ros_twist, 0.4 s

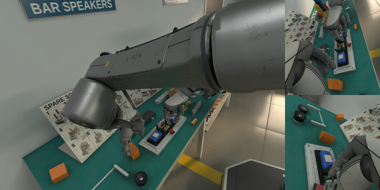R 547 206 84, 8 8 -99, 69 72 11, 5, tips 16 35 134, 17 65 135, 7 47 81, -11 43 71. L 566 486 218, 0 0 -100, -21 98 0, 66, tips 12 -10 134, 26 -92 135, 7 -92 135, -11 -44 71. Base. Camera 347 744 565, 48 -73 -49, -86 -49 -11

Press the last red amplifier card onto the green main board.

right_twist: {linear: {x: -0.021, y: 0.003, z: -0.007}, angular: {x: 0.05, y: -0.04, z: -0.47}}
right_gripper: {position: 0.007}
right_thumb: {thumb_x: -0.001, thumb_y: -0.004, thumb_z: 0.000}
right_index: {index_x: 0.000, index_y: 0.004, index_z: 0.000}
right_middle: {middle_x: 0.000, middle_y: 0.000, middle_z: 0.000}
right_ring: {ring_x: 0.000, ring_y: 0.000, ring_z: 0.000}
left_twist: {linear: {x: 0.000, y: 0.000, z: 0.000}, angular: {x: 0.00, y: 0.00, z: 0.00}}
left_gripper: {position: 0.066}
left_thumb: {thumb_x: 0.000, thumb_y: 0.000, thumb_z: 0.000}
left_index: {index_x: 0.000, index_y: 0.000, index_z: 0.000}
left_middle: {middle_x: 0.000, middle_y: 0.000, middle_z: 0.000}
left_ring: {ring_x: 0.000, ring_y: 0.000, ring_z: 0.000}
cmd_vel: {linear: {x: 0.000, y: 0.000}, angular: {z: 0.000}}
